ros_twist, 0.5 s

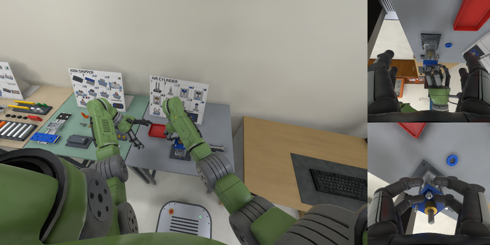R 497 117 150, 0 0 -100, 63 -78 0, 15, tips 18 -16 131, 18 16 131, -18 16 130, -18 -16 130. L 449 281 201, 0 -65 -76, 100 0 0, 126, tips 18 74 147, 18 -74 147, -18 -74 147, -18 74 147. Base. Camera 106 13 839, 58 8 -81, 14 -99 0

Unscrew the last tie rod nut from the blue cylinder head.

right_twist: {linear: {x: 0.005, y: -0.018, z: 0.000}, angular: {x: 0.00, y: 0.01, z: -1.07}}
right_gripper: {position: 0.015}
right_thumb: {thumb_x: 0.000, thumb_y: 0.000, thumb_z: 0.000}
right_index: {index_x: 0.000, index_y: 0.000, index_z: 0.000}
right_middle: {middle_x: 0.000, middle_y: 0.000, middle_z: 0.000}
right_ring: {ring_x: 0.000, ring_y: 0.000, ring_z: 0.000}
left_twist: {linear: {x: 0.000, y: 0.000, z: 0.000}, angular: {x: 0.00, y: 0.00, z: 0.00}}
left_gripper: {position: 0.126}
left_thumb: {thumb_x: 0.000, thumb_y: 0.000, thumb_z: 0.000}
left_index: {index_x: 0.000, index_y: 0.000, index_z: 0.000}
left_middle: {middle_x: 0.000, middle_y: 0.000, middle_z: 0.000}
left_ring: {ring_x: 0.000, ring_y: 0.000, ring_z: 0.000}
cmd_vel: {linear: {x: 0.000, y: 0.000}, angular: {z: 0.000}}
